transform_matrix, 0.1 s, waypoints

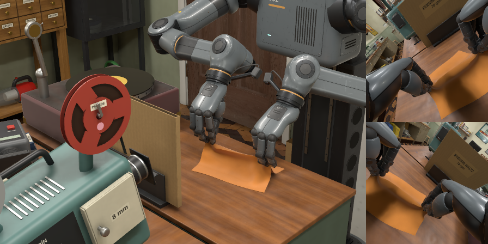R 537 68 919, 1 4 -100, 99 17 2, 0, tips 17 45 122, 24 51 125, 6 51 125, -13 47 121. L 524 225 915, 1 -4 -100, -100 -7 -1, 0, tips 14 -39 124, 24 -49 125, 6 -50 125, -13 -48 121. Camera 1504 979 1584, -63 -66 -42, -72 70 -2
right matrix: -0.167 0.986 0.013 0.537 0.985 0.167 0.043 0.068 0.040 0.020 -0.999 0.919; gripper: 0.000; thumb: 0.017 0.045 0.122; index: 0.024 0.051 0.125; middle: 0.006 0.051 0.125; ring: -0.013 0.047 0.121
left matrix: 0.074 -0.997 0.009 0.524 -0.996 -0.074 -0.043 0.225 0.044 -0.005 -0.999 0.915; gripper: 0.000; thumb: 0.014 -0.039 0.124; index: 0.024 -0.049 0.125; middle: 0.006 -0.050 0.125; ring: -0.013 -0.048 0.121

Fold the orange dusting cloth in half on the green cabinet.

right matrix: -0.158 0.987 0.013 0.536 0.987 0.157 0.042 0.067 0.040 0.020 -0.999 0.925; thumb: 0.023 0.077 0.102; index: 0.022 0.026 0.112; middle: 0.006 0.038 0.118
left matrix: 0.065 -0.998 0.009 0.523 -0.997 -0.065 -0.043 0.225 0.043 -0.006 -0.999 0.914; thumb: 0.023 -0.080 0.101; index: 0.022 -0.025 0.111; middle: 0.006 -0.036 0.117; ring: -0.012 -0.048 0.121
